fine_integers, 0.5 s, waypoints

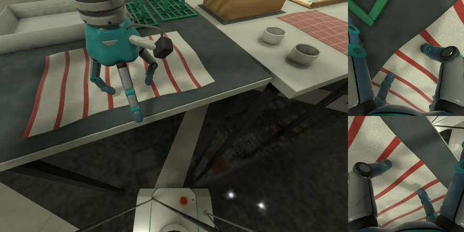R 367 95 21, 3 2 -100, -35 94 0, 64, tips 0 -38 123, 96 0 109, 0 39 123, -96 0 109. L 565 172 19, 4 1 -100, 34 -94 0, 64, tips 0 39 123, 92 0 112, 0 -38 123, -94 0 111. Base. Head 0 56. Camera 148 0 226, 56 0 -83, 0 -100 0
36678,9525,2077,-5457,30563,142,6374,0,-3845,12322,9574,0,10862,0,3868,12313,-9575,0,10861,56538,17171,1894,-30883,-5450,-629,6352,0,3873,12315,9200,0,11222,0,-3819,12297,-9352,0,11096,0,0,0,10,9779

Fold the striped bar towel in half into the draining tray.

36741,9525,1570,-5454,30561,144,6445,0,-3843,12327,9604,0,10835,0,3990,12271,-9605,0,10835,56517,17171,1249,-30883,-5449,-629,6396,0,3890,12315,9484,0,10935,0,-3856,12302,-9654,0,10801,-9,2,-6,14,9772
